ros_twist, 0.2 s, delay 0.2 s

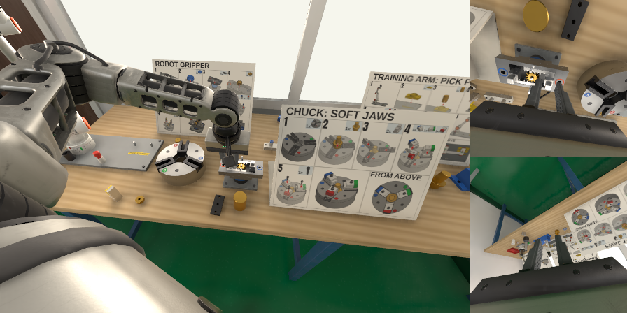R 280 -411 330, 57 0 -82, 0 100 0, 26. L 430 232 99, 19 7 -98, -35 94 0, 26. Base. Head 29 46. Camera 111 39 498, 61 34 -72, 48 -88 0

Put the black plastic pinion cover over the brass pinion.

right_twist: {linear: {x: 0.000, y: 0.000, z: 0.000}, angular: {x: 0.00, y: 0.00, z: 0.00}}
right_gripper: {position: 0.026}
left_twist: {linear: {x: -0.093, y: -0.013, z: 0.028}, angular: {x: -0.01, y: 0.16, z: -1.44}}
left_gripper: {position: 0.026}
cmd_vel: {linear: {x: 0.000, y: 0.000}, angular: {z: 0.00}}
head: {pan: 0.00, tilt: 0.00}
